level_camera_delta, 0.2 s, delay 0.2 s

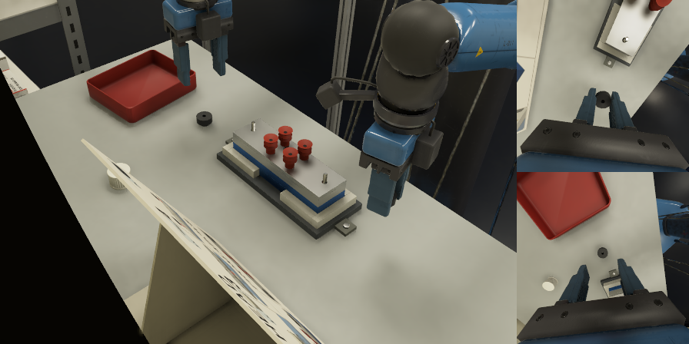R -88 501 800, -1 100 0, 86 1 50, 53. L 166 508 519, 1 100 0, 57 -1 82, 27. Base. Camera 608, 1 67 74, 100 -1 0

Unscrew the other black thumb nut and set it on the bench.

R500500500500500500500 L506536491500519501490 B500500500
